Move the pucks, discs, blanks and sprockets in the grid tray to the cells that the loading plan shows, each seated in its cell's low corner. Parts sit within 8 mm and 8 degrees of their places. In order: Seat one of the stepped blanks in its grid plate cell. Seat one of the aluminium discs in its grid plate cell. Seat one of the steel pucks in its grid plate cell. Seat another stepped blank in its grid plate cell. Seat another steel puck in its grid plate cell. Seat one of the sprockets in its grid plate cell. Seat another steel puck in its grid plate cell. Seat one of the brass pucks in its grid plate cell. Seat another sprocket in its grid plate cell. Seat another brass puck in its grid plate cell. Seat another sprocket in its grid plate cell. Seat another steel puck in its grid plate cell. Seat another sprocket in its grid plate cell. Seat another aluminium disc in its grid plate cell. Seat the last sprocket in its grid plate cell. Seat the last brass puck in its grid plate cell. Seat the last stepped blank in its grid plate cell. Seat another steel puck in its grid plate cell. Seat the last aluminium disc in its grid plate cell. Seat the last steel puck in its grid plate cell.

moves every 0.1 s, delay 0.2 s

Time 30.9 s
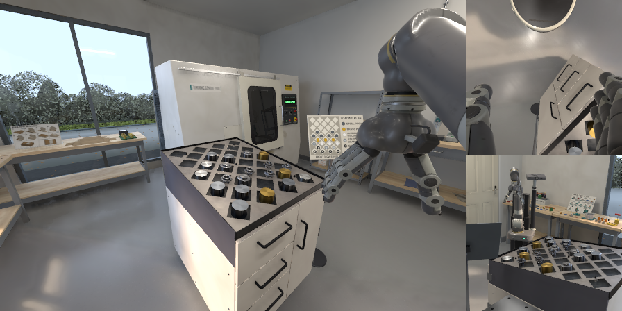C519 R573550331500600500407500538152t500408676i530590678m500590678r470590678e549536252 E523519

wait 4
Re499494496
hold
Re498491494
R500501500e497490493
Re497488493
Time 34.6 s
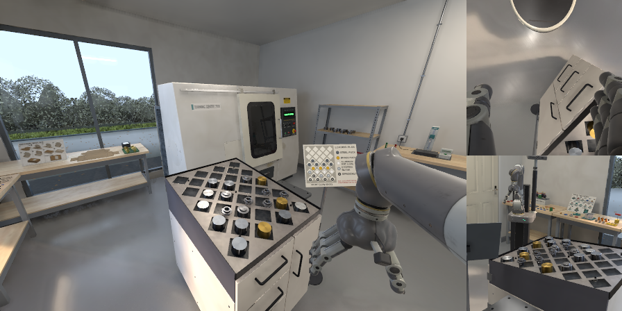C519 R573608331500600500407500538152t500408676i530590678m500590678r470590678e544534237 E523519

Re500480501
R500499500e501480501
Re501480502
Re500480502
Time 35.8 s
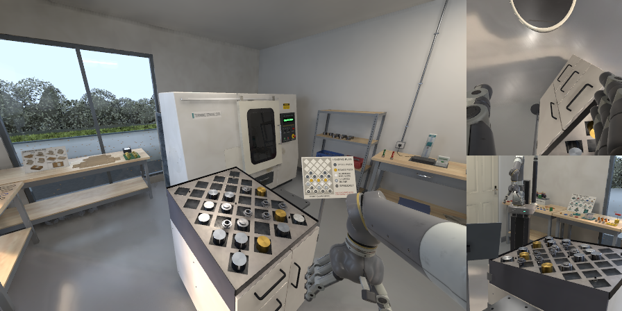C519 R573632331500600500407500538152t500408676i530590678m500590678r470590678e545534240 E523519

R500499500
Re500494501
hold
Re501495501
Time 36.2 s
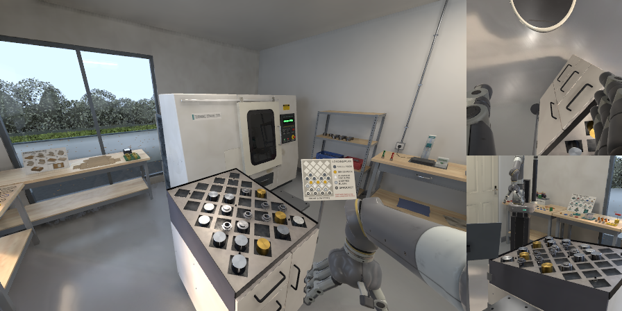C519 R573635331500600500407500538152t500408676i530590678m500590678r470590678e546535241 E523519

hold
hold
hold
hold
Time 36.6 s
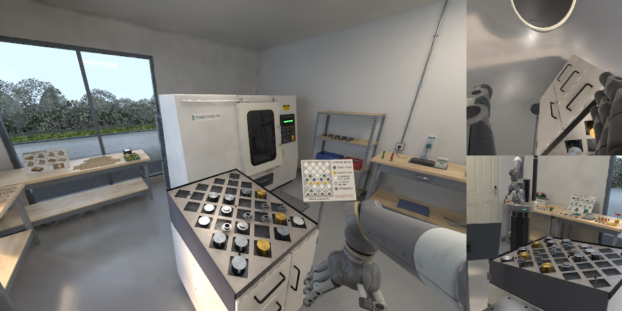C519 R573637331500600500407500538152t500408676i530590678m500590678r470590678e546535241 E523519

R499506505501504500500t500506500i500494500m500494500r500494500
R497514512503508500500t500512500i500488500m500488500r500488500
R496521517504511500500t500511500i500489500m500489500r500489500
R496525520505513499500t500509499i500490499m500490499r500490499
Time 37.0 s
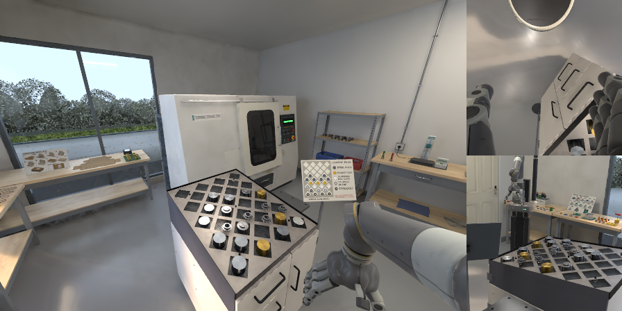C519 R573638333500600501409499542151t500411677i530586679m500586679r470586679e546535242 E523519

R496526521506515498500t500507499i500489499m500489499r500489499
R495525521506514499500t500506500i500489500m500489500r500489500
R495520517505511499500t500507500i500488500m500488500r500488500
R497513511503508499500t500507500i500495500m500495500r500495500
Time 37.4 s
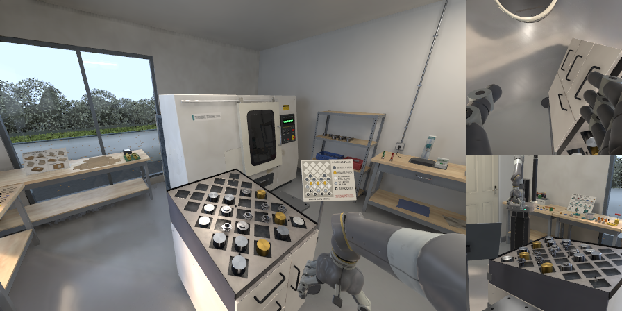C519 R571651342503600509421497562122t500424676i530569678m500569678r470569678e548536252 E523519

R499506505502504499500t500508499i500495500m500495500r500495500
R500501502t500509499i500496500m500496500r500496500
Rt500501500i500498500m500498500r500498500
Rt500509501i500492500m500492500r500492500
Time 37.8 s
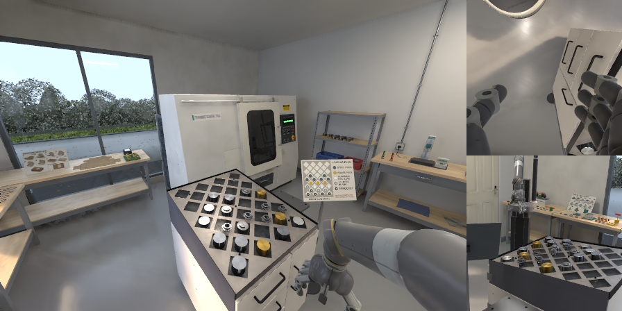C519 R570655346505599511426496567105t500433676i530561678m500561678r470561678e549536254 E523519

Rt500504500i500499500m500499500r500499500
Rt500505500i500498500m500498500r500498500 B506500492
Rt500501499i500503500m500503500r500503500 B518500478
R502501502i500502500m500502500r500502500 B530499462
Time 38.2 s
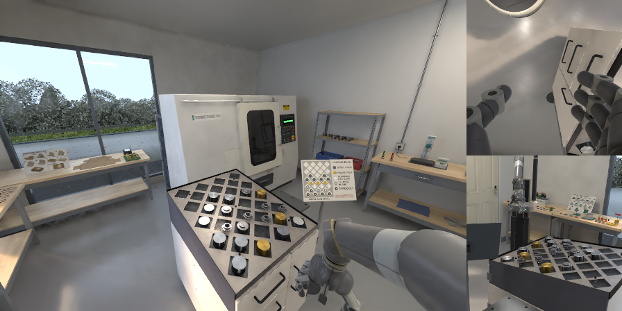C518 R570654346505599511426496567096t500438676i530558678m500558678r470558678e549536255 E523519

R503502503 B540498448
B548497439
B553497435
R502500500 B553497435
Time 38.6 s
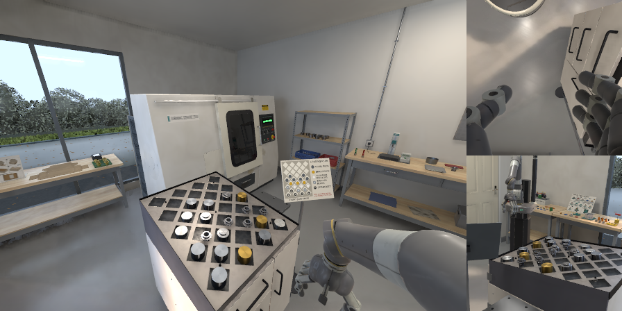C519 R570654346505599511426496567097t500439676i530559678m500559678r470559678e547536252 E523519

R501500500 B549497438
B543498446
B534498459
B522499473
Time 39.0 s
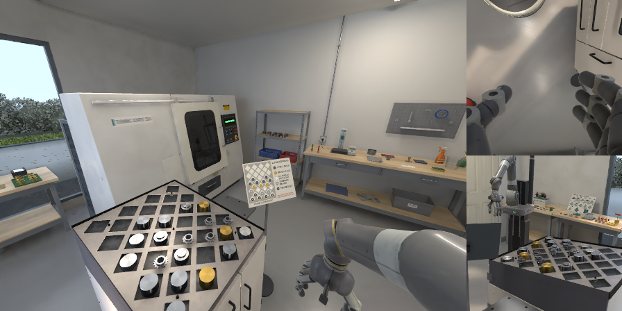C519 R570655345504599511426496567097t500439676i530559678m500559678r470559678e549536254 E523519

R498499498 B509500490
R497498498 B507500499
B514500500
B526500500
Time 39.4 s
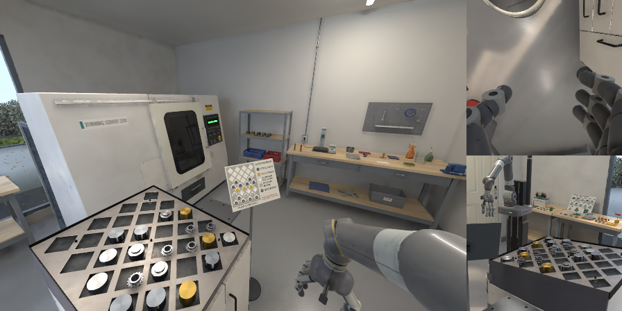C518 R570654346504599511426496567097t500439676i530559678m500559678r470559678e549536255 E523519

B536500500
B545500500
B552500500
B558500500
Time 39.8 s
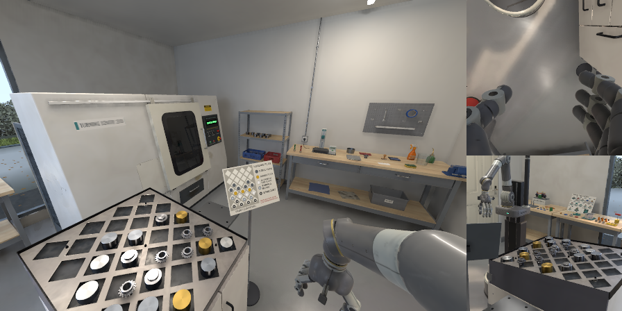C519 R570654346505599511426496567097t500439676i530559678m500559678r470559678e549536255 E523519

R501501501 B563500500
B565500500
B566500500
B564500500
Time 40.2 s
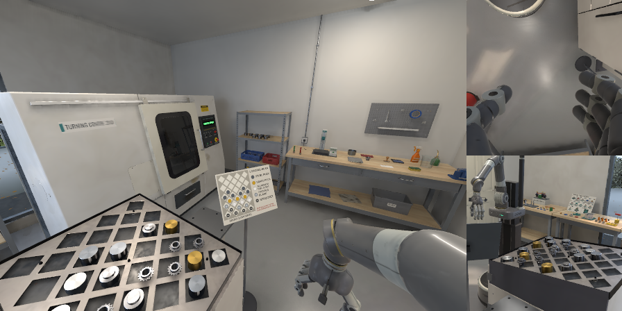C519 R570654346505599511426496567097t500439676i530559678m500559678r470559678e549536254 E523519

B560500500
B555500500
B548500500
B540500500
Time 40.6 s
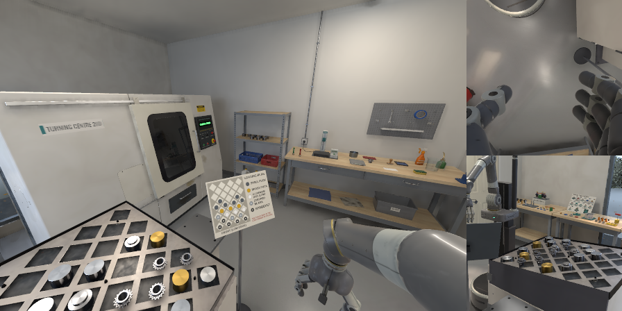C519 R570655346505599511426496567097t500439676i530559678m500559678r470559678e549536254 E523519

B530500500
B520500500
B509500500
B503500502
